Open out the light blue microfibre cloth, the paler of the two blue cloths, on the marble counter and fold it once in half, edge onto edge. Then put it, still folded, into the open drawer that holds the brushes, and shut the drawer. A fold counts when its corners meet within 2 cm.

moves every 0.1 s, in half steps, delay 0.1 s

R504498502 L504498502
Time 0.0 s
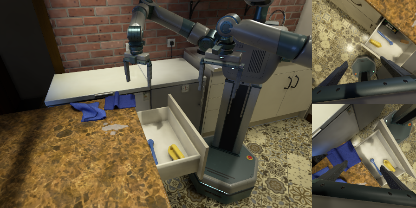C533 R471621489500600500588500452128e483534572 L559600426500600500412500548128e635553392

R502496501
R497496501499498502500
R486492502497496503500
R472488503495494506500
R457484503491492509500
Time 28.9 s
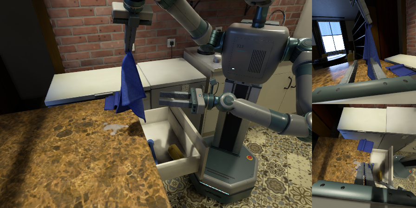C533 R468557437478590538595512528003e508511493 L499601419401497510510500600049e647621394

hold
hold
hold
hold
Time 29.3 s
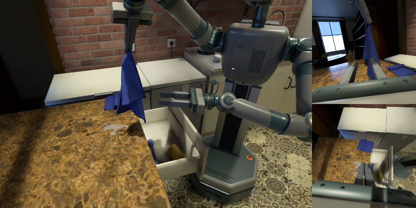C533 R468557437478590538595512528003e508511493 L499601419401497510510500600049e647621394

hold
hold
hold
hold
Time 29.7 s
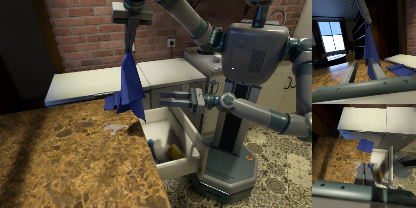C533 R468557437478590538595512528003e508511493 L499601419401496510510500600049e647621394

hold
hold
hold
hold
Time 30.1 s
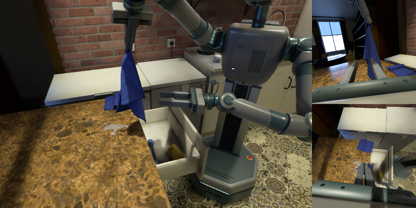C533 R468557437478590538595512528003e508511493 L499601419401496510510500600049e647621394

hold
hold
hold
hold
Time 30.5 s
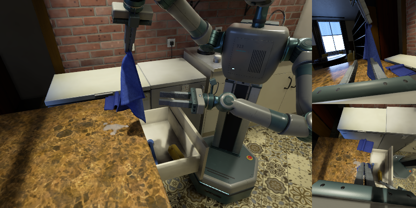C533 R468557437478590538595512528003e508511493 L499601419401496510510500600049e647621394

hold
hold
hold
hold
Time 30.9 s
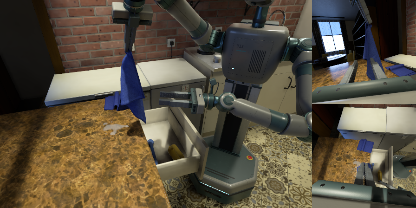C533 R468557437478590538595512528003e508511493 L499601419401496510510500600049e647621394

hold
hold
hold
hold
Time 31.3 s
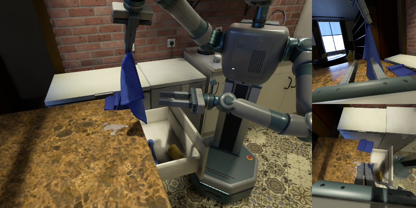C533 R468557437478590538595512528003e508511493 L499601419401497510510500600049e647621394

hold
hold
hold
hold
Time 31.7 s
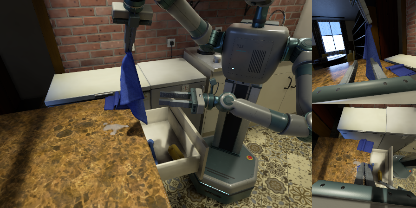C533 R468557437478590538595512528003e508511493 L499601419401497510510500600049e647621394

hold
hold
hold
hold
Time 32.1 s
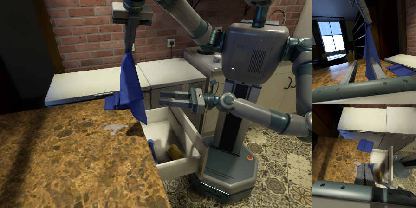C533 R468557437478590538595512528003e508511493 L499601419401496510510500600049e647621394

hold
hold
hold
hold
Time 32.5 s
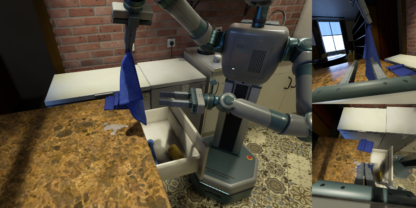C533 R468557437478590538595512528003e508511493 L499601419401497510510500600049e647621394

hold
hold
hold
hold
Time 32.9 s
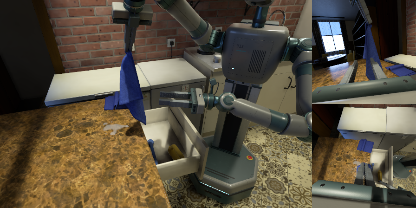C533 R468557437478590538595512528003e508511493 L499601419401497510510500600049e647621394

hold
hold
hold
hold
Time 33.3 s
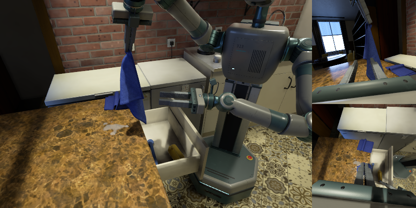C533 R468557437478590538595512528003e508511493 L499601419401496510510500600049e647621394

hold
hold
hold
hold
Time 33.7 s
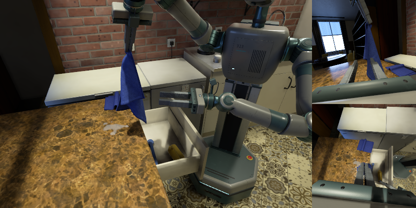C533 R468557437478590538595512528003e508511493 L499601419401496510510500600049e647621394

hold
hold
hold
hold
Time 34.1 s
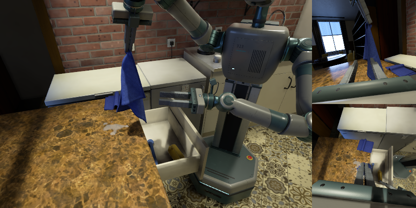C533 R468557437478590538595512528003e508511493 L499601419401497510510500600049e647621394

hold
hold
hold
hold
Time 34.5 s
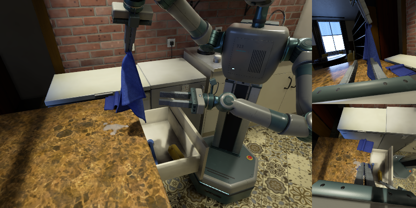C533 R468557437478590538595512528003e508511493 L499601419401497510510500600049e647621394

hold
hold
hold
hold
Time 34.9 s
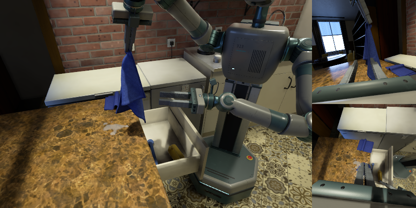C533 R468557437478590538595512528003e508511493 L499601419401496510510500600049e647621394

hold
hold
hold
L494500508500500500497
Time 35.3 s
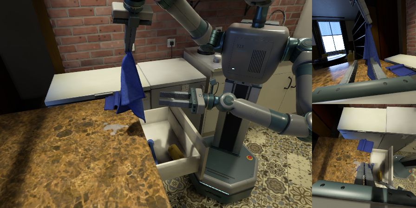C533 R468557437478590538595512528003e508511493 L499601419401496510510500600049e647621394

L483502514500502500487e477506512
L463504525500504500500e457510522
L447506531500506500496e444506528
L440504532e439498528
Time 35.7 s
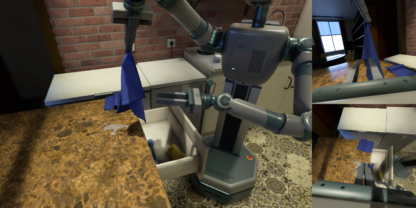C533 R468557437478590538595512528003e508511493 L493602422401497512512500599032e642622397

L439502528
L444498519500502500500
L448498514
L457496509
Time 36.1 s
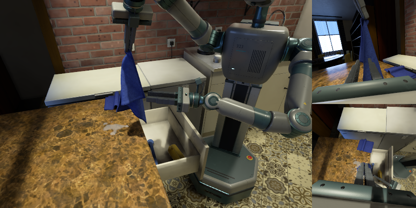C533 R468557437478590538595512528003e508511493 L483603426401497514514500599032e632620401

L469496506500500500468
L482496505
hold
hold
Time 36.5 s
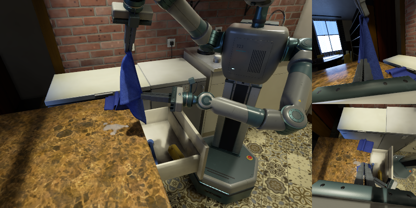C533 R468557437478590538595512528003e508511493 L479603427401497514514500599003e628619403

hold
hold
hold
hold
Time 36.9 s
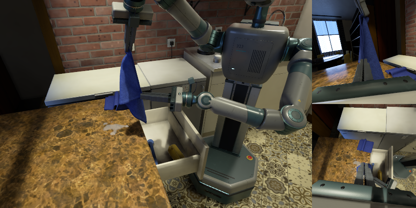C533 R468557437478590538595512528003e508511493 L479603427401497514514500599003e628619403

hold
hold
hold
R504496502 L504496502
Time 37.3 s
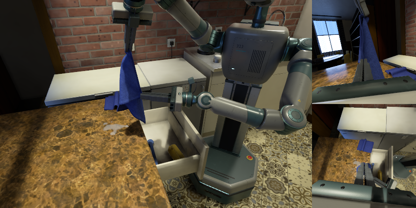C533 R468557437478590538595512528003e508511493 L479603427401497514514500599003e628619403

R500496500500496500500 L504494502499498497500
R493494497500488500500 L504492502501496494500
R481492489500476500500 L506486501501494487500
R470490484498466499500 L507482499502492481500
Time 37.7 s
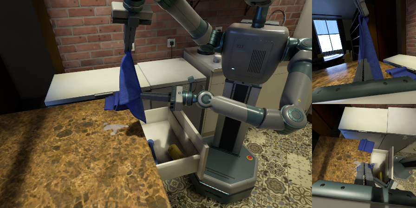C533 R467557437476590537594512533003e508512492 L479602427401500512512499599003e628618403

R459490479498458499500 L508474497502490477500
R453490477497454501500 L507472499501488474500
R450492475497452501500 L509468500501488474500
R449494473499450502500e495510496 L510466502501488472500
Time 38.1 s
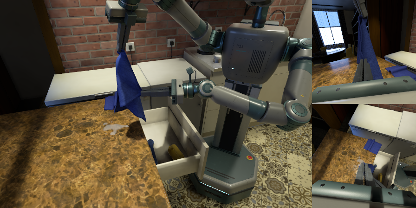C533 R459555433469590529583511554003e507513493 L480598426401513506506497600003e626608400

R449496473499450502500e494512495 L511464500503488473500
R449500471499450502500e491514496 L512460503503488473500
R449504471497450501500e480524500 L512458503501488472500
R451506472498450499500e474530499 L509456504501488472500
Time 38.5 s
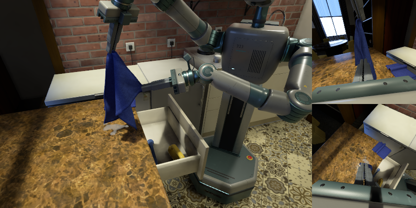C533 R450556428462590519565512575003e505514494 L481592426404527500499495600003e623595398

R452508470498450499500 L507452503501488472500
R454512471498450499500 L505450502501488472500
R457514470497450501500 L505448502503486473500
R461514469497450501500 L503446503503488473500
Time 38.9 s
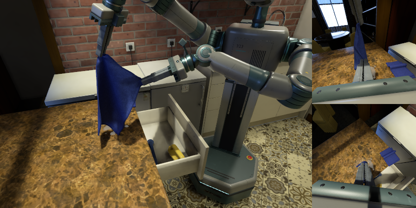C533 R442558423459591507542511590003e501518495 L481585426409542494491495600003e618579399

R465514471497450501500 L500444504503488473500
R467514472498450499500 L497444503501488472500
R470516474498450499500 L493444501501488472500
R472516474498450499500 L491444500501486472500e449424560
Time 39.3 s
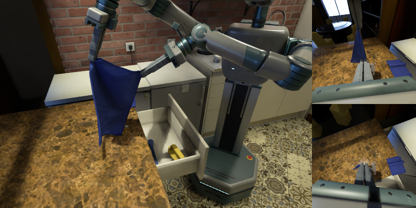C533 R435561418459591495515512598003e497522497 L480576427417555489484496599003e612563405

R476512476497450501500 L488446497501486472500e448430569
R477510477497450501500 L487448499501486472500e443430580
R481510478497452501500 L486450498502488475500
R483508479498454499500 L486454498502488477500
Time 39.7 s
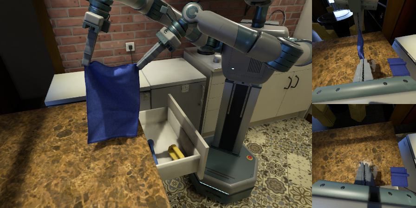C533 R431563414463591483488513598003e494525499 L477568426428568484477498597003e604551417

R488504484498462499500 L488464497502490481500
R492502488500472500500 L493474497499492487500
R498500495499484502500
L503492499499498497500
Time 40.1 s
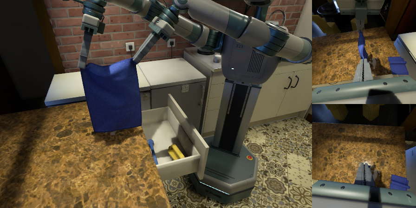C533 R428564412467591477470513595003e493528498 L475564426436574482472500596003e598544427

hold
hold
hold
R505498502
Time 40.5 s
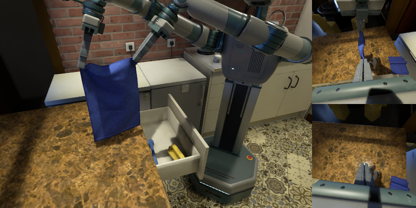C533 R428564412466591476469513594003e493528498 L475563426436574482472500596003e598544428

hold
hold
hold
hold
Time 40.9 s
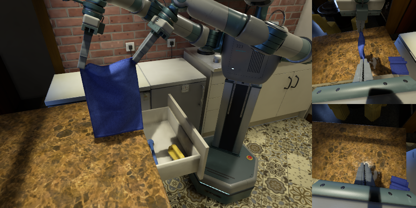C533 R428564412466591476470513594003e493528499 L475563426436574481472500596003e598544428

R506496501 L506498501
hold
hold
hold
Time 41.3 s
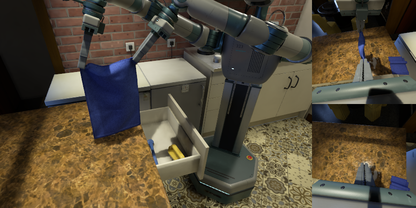C533 R429564411466591476470513594003e493528498 L475564425436574481472500596003e598544428

hold
hold
hold
hold
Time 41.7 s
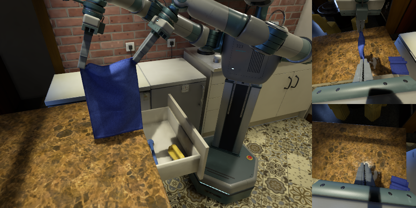C533 R429564411466591476470513594003e493528498 L475564425436574481472500596003e598544428

hold
hold
hold
hold
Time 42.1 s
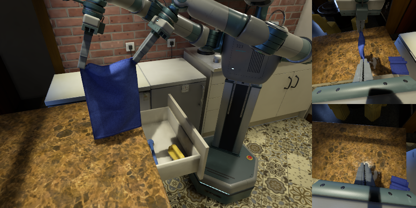C533 R429564411466591476470513594003e493528498 L475564425436574481472500596003e598544428

hold
hold
hold
hold
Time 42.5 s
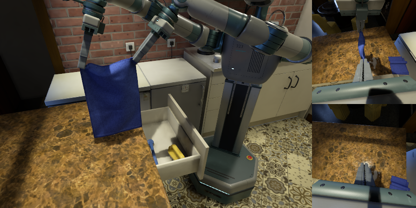C533 R429564411466591476470513594003e493528498 L475564425436574481472500596003e598544428

hold
hold
hold
hold
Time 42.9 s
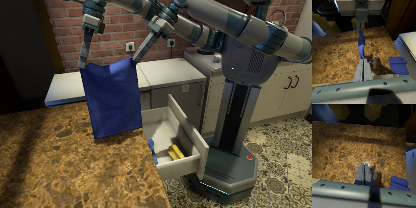C533 R429564411466591476470513594003e493528498 L475564425436574481472500596003e598544428

hold
hold
hold
hold
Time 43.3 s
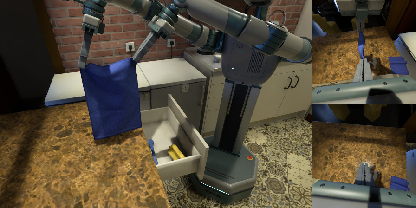C533 R429564411466591476470513594003e493528498 L475564425436574481472500596003e598544428

hold
hold
hold
hold
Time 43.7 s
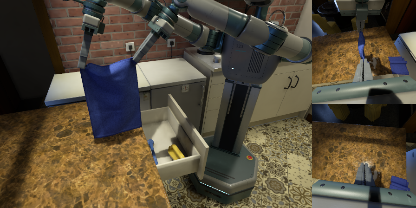C533 R429564411466591476470513594003e493528498 L475564425436574481472500596003e598544428

hold
hold
R506508496 L506508496
R507522490501500498500e506512476 L509522489
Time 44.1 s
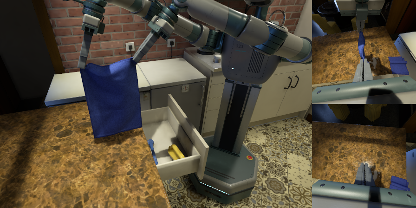C533 R429564411466591476470513594003e493528498 L475564425436574481472500596003e598544428

R510548474499498497500e501524468 L514548473499498497500
R513570456497498497500e500536461 L519570458500498496500
R519586438495498498500e497548462 L523586438499498493500
R524592426490498498500e497552462 L527592424497498492500
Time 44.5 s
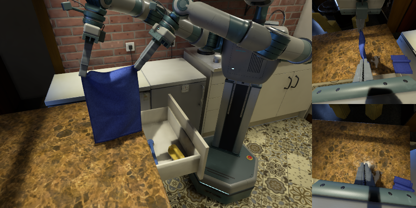C533 R430574405468591475469515594003e493532494 L477573419437575481471501596003e600550422

R530594419487498499500 L530594417495498491500
R533594416486496498500 L531594415493496490500
R533592416486496498500 L531594415492496492500
R530592417485496500500 L532594414492496492500
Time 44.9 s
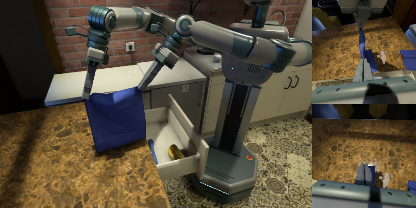C533 R434590391470590469468521592003e492540489 L481589406441578477470505595003e603558415

R530594417485498500500 L532596414492496492500
R531594415483498499500e513566447 L532594414492496492500
R531594415483496499500e521566439 L532596414492496492500
R530592417483496499500e523568443 L532594414492496492500
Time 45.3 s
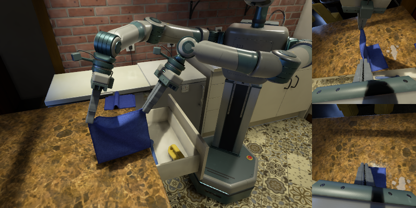C533 R438606377471587461467529590003e493550482 L486605391445579473469510594003e607566410

R530590419480496504500 L529594415494496495500
R529588421474498508500 L530592417492496499500
R528588423471498511500 L530592419490498502500
R528588423468498512500 L529592421489498504500
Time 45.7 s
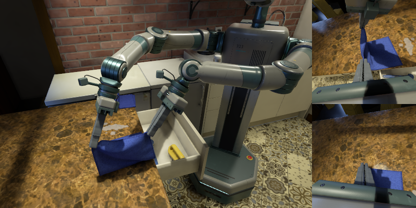C533 R441619365469583453465537586003e495557477 L489619379447579470467514593003e609573407

R530588423468498512500 L529592421489498504500
R530588423470498513500 L529592421489498504500
R528586423469498515500 L530592419489498504500
R530584423469498515500e544588445 L528590423489498504500
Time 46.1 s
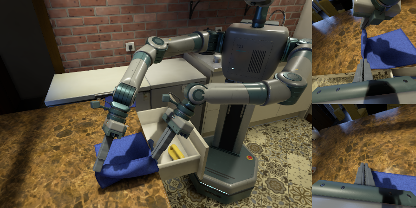C533 R445634353464572440462548579003e496567474 L493634366446576465466519592003e614582403

R527574429470498513500e552584447 L527580424489496504500
R527560435475498511500e559590445 L524568432489496504500
R523546443478498510500e562596449 L523556438489496504500
R522538451483500510500 L520544445489498504500
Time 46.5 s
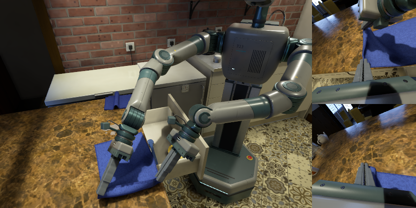C533 R449647339461558429457557570003e505583464 L497649352445573459464523590003e617592402

R518530464486500507500 L517534457492498503500
R514520478490500507500 L514522469493498501500
R510508491
L506502496497500501500
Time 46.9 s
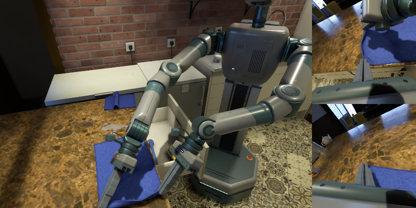C533 R450652333459553426455559567003e512592459 L498653346444571456463526589003e617595402

R508496506
L505498502
hold
hold
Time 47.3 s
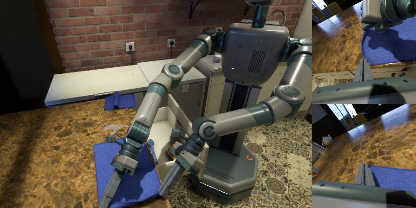C533 R450652333459552425455559567003e514594458 L499654346444570456463527589003e617595402

hold
hold
hold
hold
